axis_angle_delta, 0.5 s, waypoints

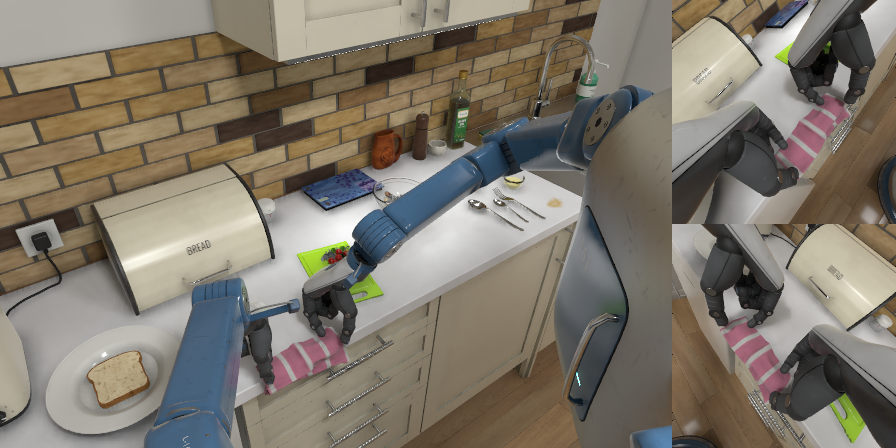R 532 -299 937, -13 20 -97, 93 -32 -19, 23, tips 21 36 176, 21 97 178, 9 62 105, -14 57 94, -30 55 85. L 647 -187 938, -20 13 -97, -35 92 19, 23, tips 21 -36 176, 21 -98 179, 9 -62 105, -14 -57 94, -31 -56 84. Camera 370 439 1765, 16 -80 -58, -98 -19 -2

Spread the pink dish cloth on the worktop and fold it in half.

right position: -0.5 0.5 -0.3; rotation: 0.13 0.93 -0.35 0.8; gripper: 2.3; thumb: 0.0 0.0 0.0; index: -0.1 0.2 0.0; middle: 0.0 0.1 0.0; ring: 0.0 0.0 0.0; little: 0.1 0.0 -0.1
left position: -0.5 0.5 -0.3; rotation: 0.68 0.72 -0.16 0.9; gripper: 2.4; thumb: 0.0 0.0 0.1; index: 0.0 -0.1 0.0; middle: 0.0 0.0 0.0; ring: 0.0 0.0 0.0; little: 0.0 0.0 0.0
